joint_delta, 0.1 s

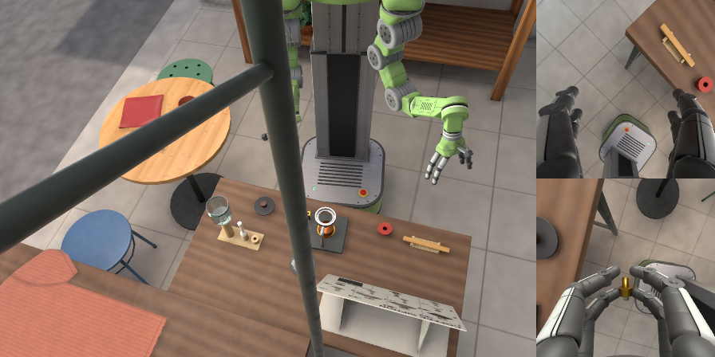R joints -9 -42 59 97 104 151 -69, 352 -208 820, 4 -21 -98, -98 -18 0, 12, tips 19 -14 147, 18 13 147, -18 15 147, -18 -16 147. L joints 36 -21 57 94 125 148 -147, 416 413 901, 29 11 -95, 57 -82 8, 126, tips 18 74 147, 18 -74 147, -18 -74 147, -18 74 147. Torso joints 659. Base. Camera 1367 119 2273, -52 -21 -83, -18 97 -13

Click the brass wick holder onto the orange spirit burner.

R502500500499501500499501t500500500i500500500m500465480r500536479 L499500501500498501500500 B501498500
